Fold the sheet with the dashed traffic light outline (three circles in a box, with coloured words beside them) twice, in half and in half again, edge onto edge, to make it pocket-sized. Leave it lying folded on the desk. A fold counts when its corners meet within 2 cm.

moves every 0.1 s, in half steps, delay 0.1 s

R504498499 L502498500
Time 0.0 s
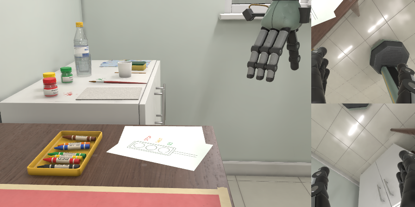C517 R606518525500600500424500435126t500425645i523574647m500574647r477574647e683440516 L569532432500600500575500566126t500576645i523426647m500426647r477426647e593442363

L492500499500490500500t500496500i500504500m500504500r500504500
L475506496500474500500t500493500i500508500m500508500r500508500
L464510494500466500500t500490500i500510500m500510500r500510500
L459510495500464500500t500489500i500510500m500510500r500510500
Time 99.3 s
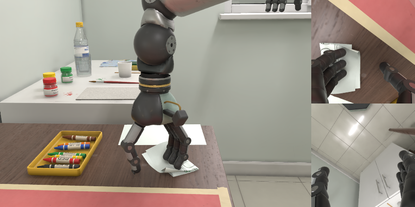C517 R606500524500600500424500435126t500425645i523574647m500574647r477574647e684422516 L498573397498600499411498454063t500541645i523460646m500460646r477461647e567476379

hold
Li500501500
L504498499
L504500499
L504502499
L504502499
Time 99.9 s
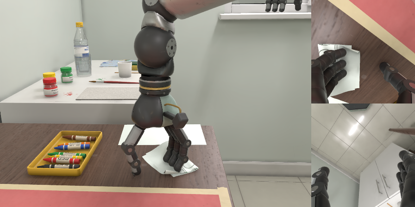C517 R606500524500600500424500435126t500425645i523574647m500574647r477574647e684422516 L498574397498600499411498454063t500541645i523461646m500460646r477461647e567476379

L502502500500500500500i500500501
Lr500499500
hold
hold
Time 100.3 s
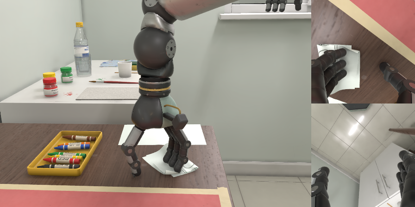C517 R606500524500600500424500435126t500425645i523574647m500574647r477574647e684422516 L498574397498600500411498454063t500541645i523461647m500460646r477460647e567476379

hold
hold
L504502499i500499500
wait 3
L504504499i500499500
hold
Li500499500r500499500
Lm500500501
hold
Li500498500
Li500510501
Li500509501
Li500510501
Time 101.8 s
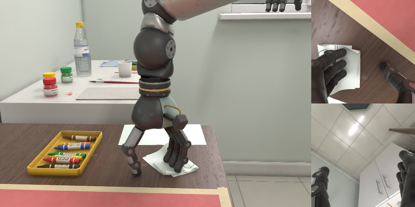C517 R606500524500600500424500435126t500425645i523574647m500574647r477574647e683422516 L499574397499600500411499454062t500541645i523462647m500461647r477461646e567476380

Li500510500m500499500
Li500510500m500499500
Li500511500
Li500510500
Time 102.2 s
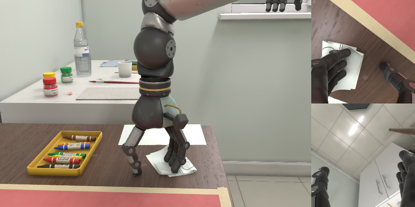C517 R606500524500600500424500435126t500425645i523574647m500574647r477574647e683422516 L499574397499600500411499454061t500541645i523471647m500462647r477460646e567476380

Li500510500
Li500510499
hold
hold
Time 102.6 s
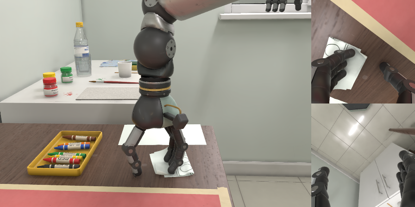C517 R606500524500600500424500435126t500425645i523574647m500574647r477574647e683422516 L499574397499600500411499454061t500541645i523478647m500462647r477460646e567476380

hold
L501496496i500479499r500501500
L503488495i500475498m500498500
L506480499i500473498
L508472501i500488499r500500501
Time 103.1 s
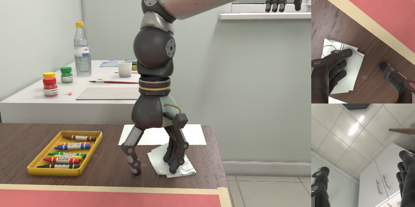C517 R606500524500600500424500435126t500425645i523574647m500574647r477574647e683422516 L499573397499600499411498454062t500541645i523462647m500461647r477461646e567475378

L510464500i500501500
L514460499i500506501
L514460501500502500500
L516462507500504500500
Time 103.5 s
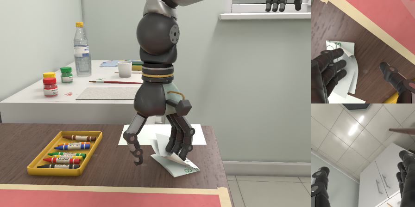C517 R606500524500600500424500435126t500425645i523574647m500574647r477574647e684422516 L500566397498600500411498454062t500541645i523458646m500460647r477461647e569472374

L516470520500514500500i500502500r500500499
L514480530498524500500
L512486534498530500500
L510490535500534500500
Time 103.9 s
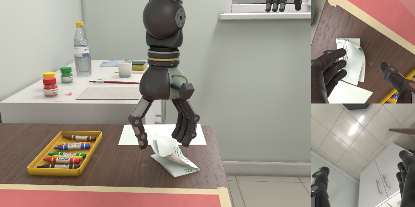C517 R606500524500600500424500435126t500425645i523574647m500574647r477574647e684422516 L503561402498600499406497466062t500541645i523460647m500460647r477461646e569470373

L508494533500534500500
L508496531500530500500
L506496519500518500500
hold
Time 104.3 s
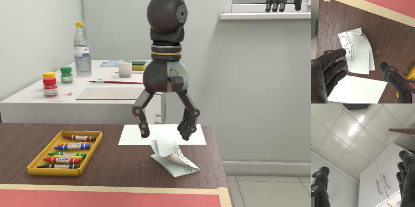C517 R606500524500600500424500435126t500425645i523574647m500574647r477574647e684422516 L504560409497600500401497489062t500541645i523460646m500460647r477461646e568470376

hold
L504498499
L504498501500498500500
L501502504500486500500
L497506507500474500500
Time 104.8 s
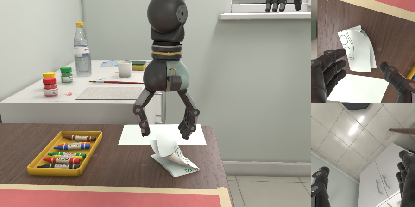C517 R606500524500600500424500435126t500425645i523574647m500574647r477574647e684422516 L504560409498600500401498488062t500541645i523460646m500460647r477461646e568470377

L497510507500468500500
L497514505500470500500
L499518504502476500500
L501524504502484500500
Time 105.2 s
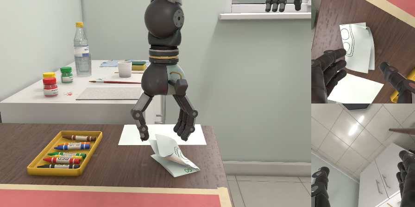C517 R606500524500600500424500435126t500425645i523574647m500574647r477574647e684422516 L502563411498600499406498466062t500541645i523460646m500460647r477461646e567472380

L504524501500492500500
L504522501
L504522499
L504520499
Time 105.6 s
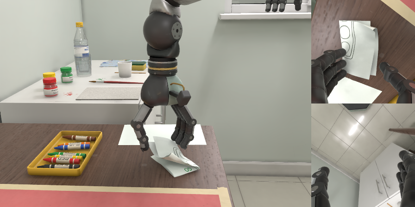C517 R606500524500600500424500435126t500425645i523574647m500574647r477574647e684422516 L502569411499600499408499461062t500541645i523460646m500460647r477461646e567474381

L504518499
L504514501e496504511
L502508502e499502514
Le498500513
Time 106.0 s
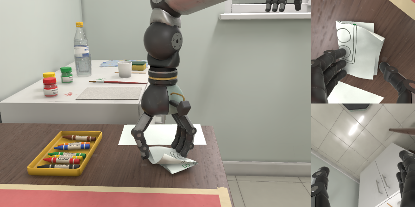C517 R606500524500600500424500435126t500425645i523574647m500574647r477574647e684422516 L503573411499600499408498461062t500541645i523460646m500460647r477461646e566475383

hold
hold
L504498497
L504500497
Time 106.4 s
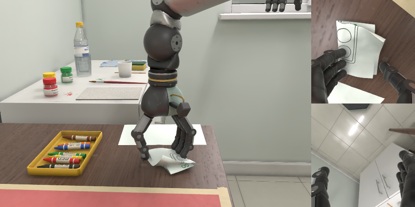C517 R606500524500600500424500435126t500425645i523574647m500574647r477574647e684422516 L502573411499600499408499461062t500541645i523460646m500460647r477461646e566475382

L504504499
L504504501
L502504500
L502504500
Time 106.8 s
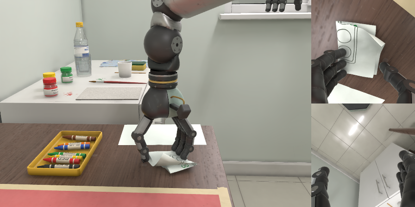C517 R606500524500600500424500435126t500425645i523574647m500574647r477574647e684422516 L503574411499600499408499461062t500541645i523461646m500461647r477461646e566475383

L504504499
Lr500500501
Lr500499501
Li500499501
hold
Lt500498500i500501501m500502501r500501501
L502496500t500495499i500505500m500505500r500505500
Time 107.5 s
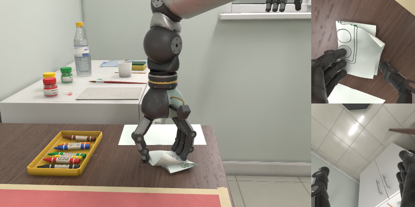C517 R606500524500600500424500435126t500425645i523574647m500574647r477574647e683422516 L503574411499600500408499461061t500540645i523461647m500461647r477461647e566475383

L504488499t500491500i500508500m500509500r500509500
L504480499t500489500i500511500m500511500r500511500
L506470499t500493499i500503499m500503499r500503499
L509460503500498500500t500499500i500501500m500501500r500501500
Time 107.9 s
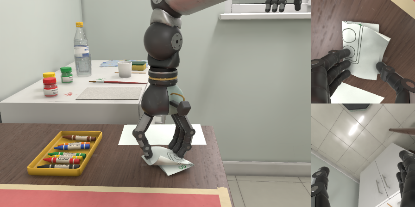C517 R606500524500600500424500435126t500425645i523574647m500574647r477574647e684422516 L503571411499600499408499461043t500531645i523470647m500470647r477471647e567474381

L513456502t500499500i500502500m500502500r500502500
L520458496t500494499i500503500m500503500r500503500
L527462491t500485496i500508498m500508498r500508498
L533472482t500499500i500502500m500502500r500502500
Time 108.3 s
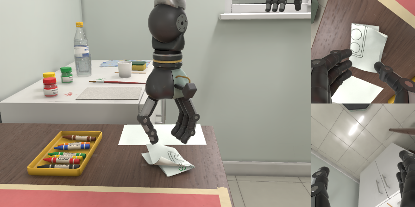C517 R606500524500600500424500435126t500425645i523574647m500574647r477574647e684422516 L506562411499600500408499460035t500526644i523473646m500473646r477473646e568471376

L536480475500494500500
L525490483500458500500t500506502r500498501
L511496496500420500500
L504500499500404500500
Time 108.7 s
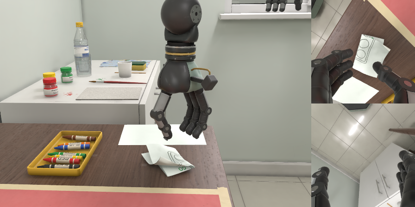C517 R606500524500600500424500435126t500425645i523574647m500574647r477574647e684422516 L511560407499600499425499434037t500528645i523473646m500473646r477474646e571472369

L502498502500400502500e497498509
L502496500500400502500
L502496500502400502500
L504498499502402502500
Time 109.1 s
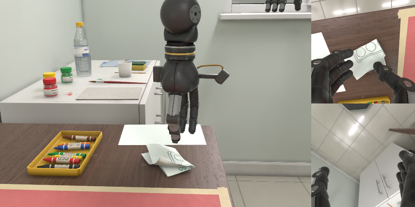C517 R606500524500600500424500435126t500425645i523574647m500574647r477574647e684422516 L511560408499600500491500400037t500528645i523473646m500473646r477473646e571472369

L504498499500400502500
L504498499500402502500
L502498502500400502500
L502496500500400502500e497498509
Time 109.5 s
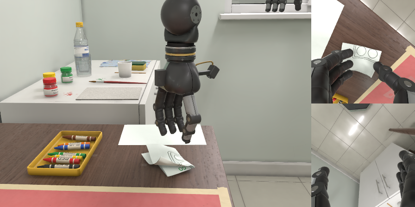C517 R606500524500600500424500435126t500425645i523574647m500574647r477574647e684422516 L511560408499600499562500422037t500528645i523473646m500473646r477473646e571474369

L504496499500402502500e498492511
L504496501502400502500
L504498499502402502500
L502498498500400502500
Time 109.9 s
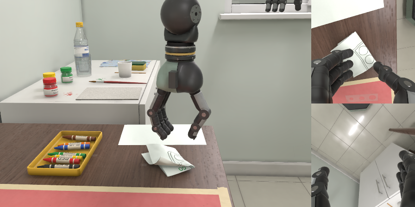C517 R606500524500600500424500435126t500425645i523574647m500574647r477574647e684422517 L511560408499600500599501486037t500528645i523473646m500473646r477473646e571473369

L502498500500408502500e499498506
L504498501500442500500
L502496502500480500500
hold
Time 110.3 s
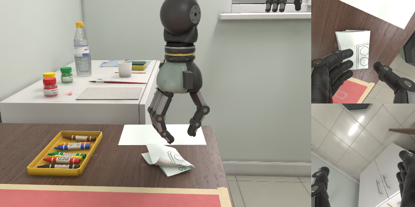C517 R606500524500600500424500435126t500425645i523574647m500574647r477574647e684422516 L511560408500600499595500530037t500528645i523473646m500473646r477473646e571473369

hold
L506508501499498506500
L509520503498494511500
L509524503499494508500
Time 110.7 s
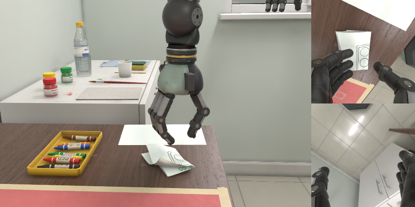C517 R606500524500600500424500435126t500425645i523574647m500574647r477574647e684422516 L512563408496600498595504532037t500528645i523473646m500473646r477473646e571474367

L504524501
L500524500500498502500
L500524500
L500522498
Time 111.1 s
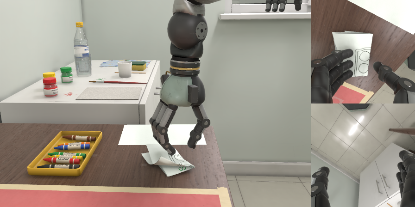C517 R606500524500600500424500435126t500425645i523574647m500574647r477574647e684422516 L511569408494600498594506534037t500528645i523473646m500473646r477473646e571476367

L500520498
L500516498
L502514500
L502508500
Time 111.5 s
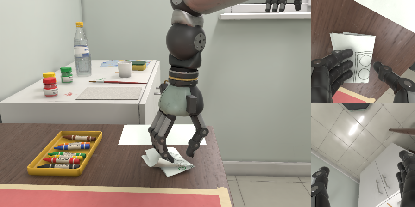C517 R606500524500600500424500435126t500425645i523574647m500574647r477574647e684422516 L511573408494600498594506534037t500528645i523473646m500473646r477473646e571477368

hold
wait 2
L502498500
L502500500
L504502499
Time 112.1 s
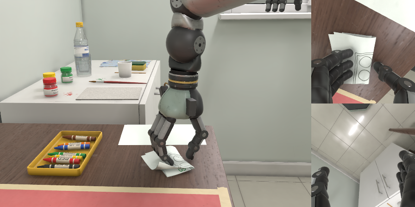C517 R606500524500600500424500435126t500425645i523574647m500574647r477574647e684422516 L511574408494600498594506534037t500528645i523473646m500473646r477473646e571477369

L504502499
L502502500
L502502500
hold
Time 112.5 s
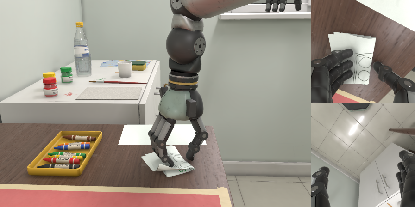C517 R606500524500600500424500435126t500425645i523574647m500574647r477574647e684422516 L511574408494600498594506534037t500528645i523473646m500473646r477473646e571477369

hold
L502502500500500500500
L502504500500500498500
L502504500501500496500
L502502500
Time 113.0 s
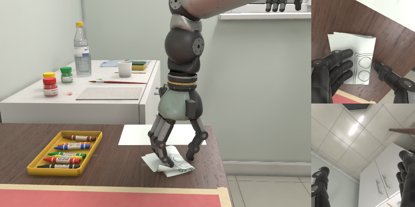C517 R606500524500600500424500435126t500425645i523574647m500574647r477574647e683422516 L511574408496600499594504534037t500528645i523473646m500473646r477473646e570477370

Lt500501501
Lt500501501
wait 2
Lt500502500
L502502500500500500500
hold
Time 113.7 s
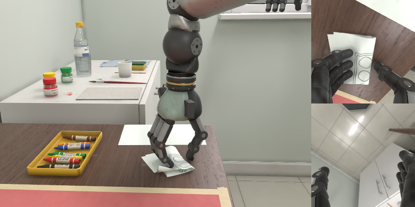C517 R606500524500600500424500435126t500425645i523574647m500574647r477574647e683422516 L511574408497600499594503534037t500529645i523473646m500473646r477473646e570477370

hold
L504502499500500500500
Lt500501501
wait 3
L502502500500500498500
hold
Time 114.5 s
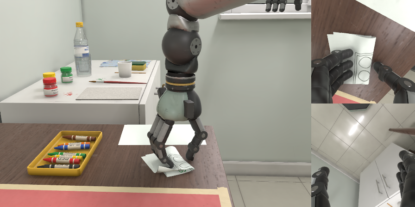C517 R606500524500600500424500435126t500425645i523574647m500574647r477574647e683422516 L511574408498600500594502534037t500528645i523473646m500473646r477473646e570477371

Lr500499500
L504502499
hold
Lt500502500r500499501
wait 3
Li500508501m500508501r500508501
hold
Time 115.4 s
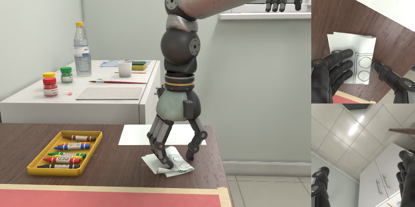C517 R606500524500600500424500435126t500425645i523574647m500574647r477574647e683422516 L510574408498600500594502534036t500529645i523474647m500474647r477474647e570477371

Li500508501m500508501r500509501
Li500509499m500509499r500510499
hold
hold
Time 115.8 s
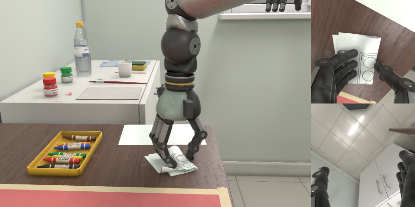C517 R606500524500600500424500435126t500425645i523574647m500574647r477574647e683422516 L510574408498600499594502534028t500530645i523483647m500483647r477483647e570477371

Li500503500
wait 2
Lt500493500i500508499m500508499r500507499
Lt500489500
Lt500485499m500506499r500506499
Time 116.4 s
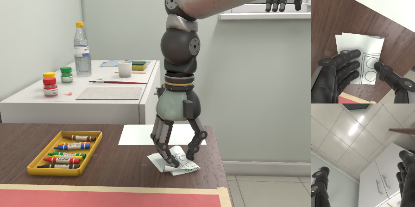C517 R606500524500600500424500435126t500425645i523574647m500574647r477574647e684422516 L511574408498600500594502534021t500529645i523489646m500490646r477489646e570477371

Lt500483498
Lt500485497
Lt500490497
Lt500497498
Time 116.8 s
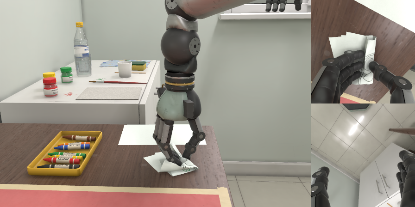C517 R606500524500600500424500435126t500425645i523574647m500574647r477574647e683422516 L511574408498600500594502534007t500518645i523494646m500493645r477490647e570477371

Lt500503498
Lt500506500
Lt500506500
Lt500504501
Lt500506501
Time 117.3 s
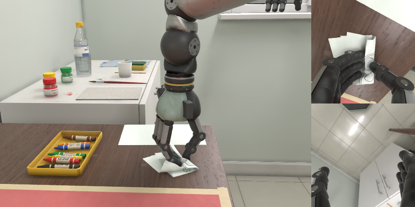C517 R606500524500600500424500435126t500425645i523574647m500574647r477574647e683422516 L510575408498600500594502534010t500522644i523495645m500493645r477493646e570477371

Lt500507502i500491501m500491501r500491501
Lt500508502i500492500m500492500r500493500
Lt500508502i500492500m500492500r500492500
Lt500507502i500491500m500491500r500491500
Lt500505502i500490501m500490501r500490501
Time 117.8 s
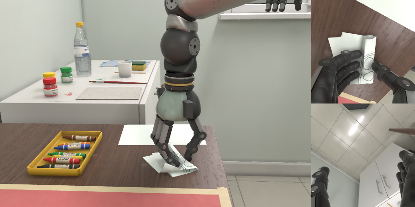C517 R606500524500600500424500435126t500425645i523574647m500574647r477574647e684422516 L510574408498600500594502534022t500526645i523487645m500486646r477486646e570477371

Lt500503502i500490501m500491501r500491501
Lt500501501i500493501
Lt500500501
Lt500499500
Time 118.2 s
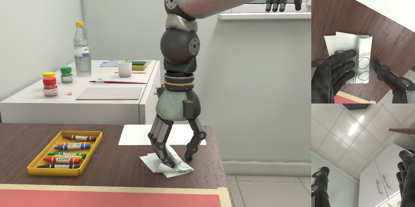C517 R606500524500600500424500435126t500425645i523574647m500574647r477574647e683422516 L511574408498600500594502534031t500525646i523476646m500476646r477476647e570477371

Lt500498499
hold
Lt500498498
hold
L504500499t500499499
L504494499t500501500
L502486500t500502501
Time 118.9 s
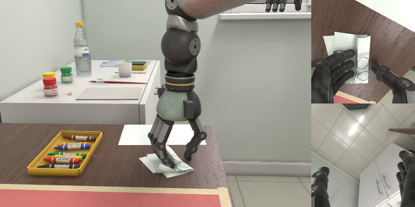C517 R606500524500600500424500435126t500425645i523574647m500574647r477574647e683422516 L511574408498600500594502534029t500523644i523476646m500476646r477476647e570477371

L502478500
L504472499
L504462499
L502454500
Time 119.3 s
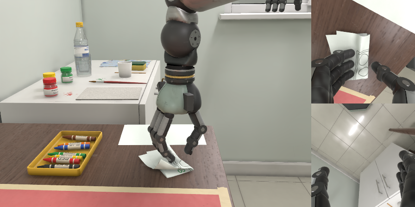C517 R606500524500600500424500435126t500425645i523574647m500574647r477574647e684422516 L511569408498600500594502534031t500524645i523476646m500476647r477476647e570476370

L502450500
L502452500
L502470500
L504488499
